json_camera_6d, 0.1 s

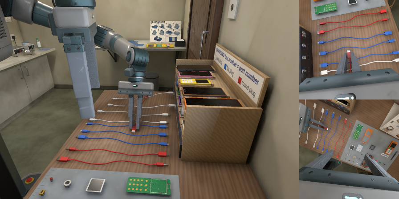R -123 -9 382, 0 89 45, 18 44 -88, 128. L -58 100 692, -5 100 3, -99 -5 10, 15. Camera 416, 0 -89 -45
{"right": {"position": [-0.123, -0.009, 0.382], "rotation": [0.984, -0.083, 0.161, 0.181, 0.444, -0.878], "gripper": 0.128}, "left": {"position": [-0.058, 0.100, 0.692], "rotation": [-0.104, 0.029, -0.994, -0.993, -0.053, 0.103], "gripper": 0.015}}

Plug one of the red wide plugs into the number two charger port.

{"right": {"position": [-0.124, -0.010, 0.382], "rotation": [0.984, -0.083, 0.160, 0.181, 0.443, -0.878], "gripper": 0.128}, "left": {"position": [-0.058, 0.099, 0.689], "rotation": [-0.104, 0.030, -0.994, -0.993, -0.054, 0.102], "gripper": 0.000}}
